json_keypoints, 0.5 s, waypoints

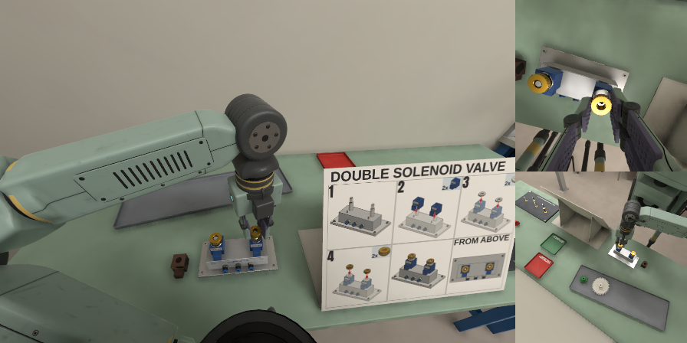R 472 9 116, 0 0 -100, 39 -92 0, 25. Base. Camera 241 1 475, 77 1 -64, 1 -100 0
{"arm": {"points": [471.4, 8.5, 236.4, 463.1, 29.6, 116.5, 480.5, -12.0, 116.4]}, "base": [0.0, 0.0, 0.000]}

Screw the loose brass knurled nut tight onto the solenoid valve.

{"arm": {"points": [471.3, 8.5, 226.7, 463.7, 27.7, 106.7, 479.7, -10.3, 106.7]}, "base": [-0.5, 0.2, 0.000]}
